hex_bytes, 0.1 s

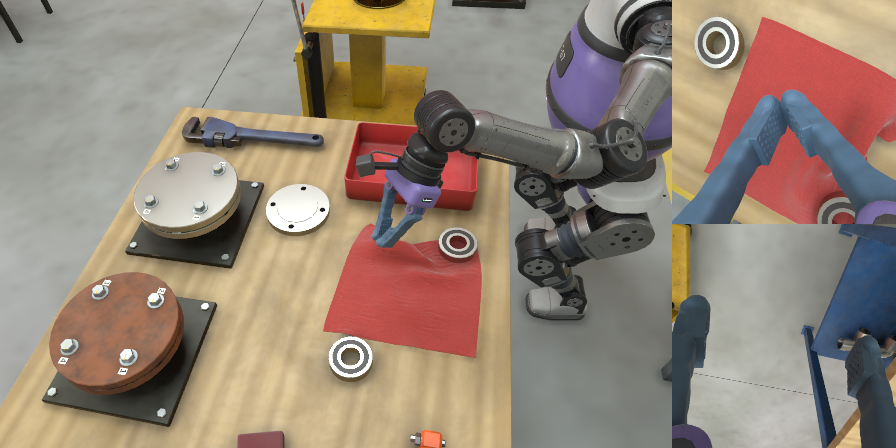R 260 608 1239, 0 100 0, -20 0 -98, 100. L 36 665 522, -41 87 -29, -40 11 91, 0. Camera 809, -5 77 64, 100 6 0

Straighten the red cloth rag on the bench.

8007FF8008008008000007728F78567C87B782EFFF
